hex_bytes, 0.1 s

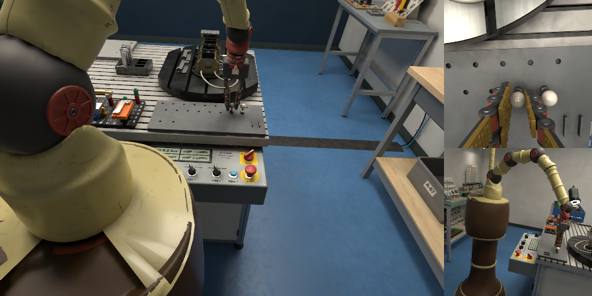R 65 546 859, -1 100 0, 100 1 -2, 19. Base. Camera 1505, 3 67 74, 100 -4 0

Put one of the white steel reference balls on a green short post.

8018047DF800800800FF0800800800
